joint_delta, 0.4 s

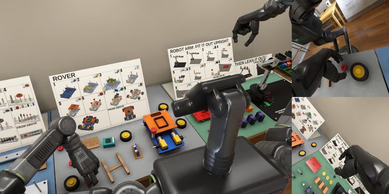R joints 141 56 -76 76 103 -104 4, 460 -349 410, 0 0 -100, 91 42 0, 17, tips 15 24 124, 15 69 126, 7 44 74, -10 40 66, -21 40 59. L joints 113 82 -105 119 125 -102 -111, 280 343 33, 1 0 -100, 87 50 1, 39, tips 15 -19 124, 24 -74 125, 6 -74 125, -10 -40 66, -21 -39 59. Torso joints 180. Base. Camera -156 249 758, 73 -23 -64, -30 -95 0

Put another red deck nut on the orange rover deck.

R500500500500500500500501t500500501i500499500m500500500r500500500l500500501 L484495493496490514492500t500500500i500500500m500500500r500500500l500500500 B500500500
